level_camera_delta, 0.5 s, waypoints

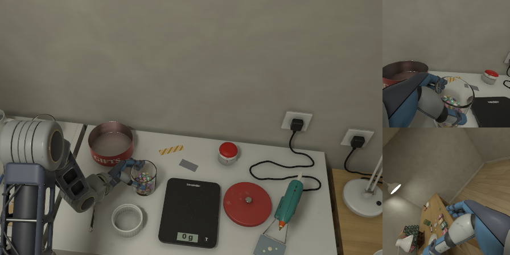R 118 729 14, 67 1 74, 70 32 -64, 81, tips 13 -10 103, 18 89 104, 3 90 105, -11 90 102. L -98 1056 672, 84 53 9, 11 0 -99, 71, tips 13 1 105, 17 -85 106, 3 -81 105, -10 -78 102. Camera 1125, 4 77 63, 100 -5 0

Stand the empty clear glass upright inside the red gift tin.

R500500500 L500466500500500500485t502464496i500517503m500514499r500504500
